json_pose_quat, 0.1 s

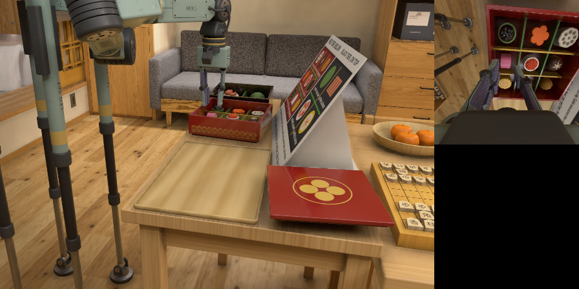R 520 -6 843, 0 0 -100, 100 -2 0, 29. Base. Camera 751 -1067 1133, -18 91 -37, 98 21 2
{"arm": {"position": [0.520, -0.006, 0.843], "rotation": [0.002, 0.715, 0.699, 0.001], "gripper": 0.029}, "base": [0.000, 0.000, 0.000]}

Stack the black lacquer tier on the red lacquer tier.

{"arm": {"position": [0.523, 0.004, 0.855], "rotation": [0.000, 0.664, 0.748, -0.001], "gripper": 0.032}}
